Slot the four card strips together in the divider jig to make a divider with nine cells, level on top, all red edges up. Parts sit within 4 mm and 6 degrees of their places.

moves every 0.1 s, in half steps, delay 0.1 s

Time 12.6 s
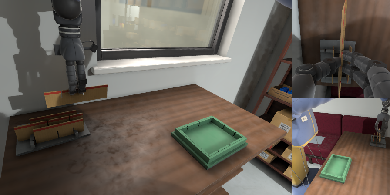C527 R446568381500600499554499416000t500491675i515509677m485509677e552456378

R583490494
R584488493497500497500
R587490493
R590492493
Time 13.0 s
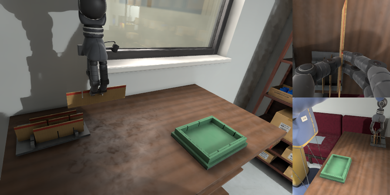C527 R465566380501600498554498416000t500491675i515509677m485509677e568452387

R593492494e577488534
R595492494497500497500
R594494492
R594498492
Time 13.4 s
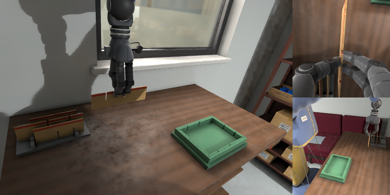C527 R488565379501600497554497416000t500491675i515509677m485509677e591448397

R595498494497500497500e582498524
R597498495
R597498493
R594500492497500497500
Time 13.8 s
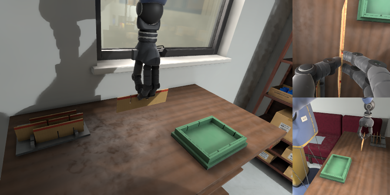C527 R510565378502600497554496416000t500491675i515509677m485509677e611448401

R591502492e578504514
R588504492
R587506493
R585508495497500497500
